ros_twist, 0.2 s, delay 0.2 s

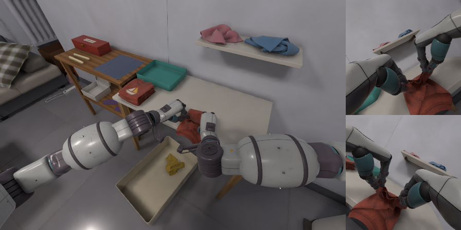R 661 -38 844, 59 3 -81, 80 -9 59, 0, tips 19 51 154, 30 62 155, 6 63 155. L 692 63 843, 45 -39 -80, -69 42 -59, 0, tips 21 -47 154, 30 -65 155, 6 -62 153. Base. Head 12 48. Camera 216 16 1381, 66 14 -74, 21 -98 0

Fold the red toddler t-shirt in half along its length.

right_twist: {linear: {x: -0.034, y: 0.009, z: -0.055}, angular: {x: -0.04, y: -0.09, z: 0.00}}
right_gripper: {position: 0.000}
right_thumb: {thumb_x: 0.000, thumb_y: 0.005, thumb_z: 0.001}
right_index: {index_x: 0.000, index_y: 0.000, index_z: 0.000}
right_middle: {middle_x: 0.000, middle_y: 0.000, middle_z: 0.000}
left_twist: {linear: {x: -0.032, y: 0.013, z: -0.050}, angular: {x: -0.05, y: -0.12, z: 0.00}}
left_gripper: {position: 0.000}
left_thumb: {thumb_x: 0.000, thumb_y: 0.000, thumb_z: 0.000}
left_index: {index_x: 0.000, index_y: 0.000, index_z: 0.000}
left_middle: {middle_x: 0.000, middle_y: 0.000, middle_z: 0.000}
cmd_vel: {linear: {x: 0.000, y: 0.000}, angular: {z: 0.00}}
head: {pan: 0.00, tilt: 0.00}
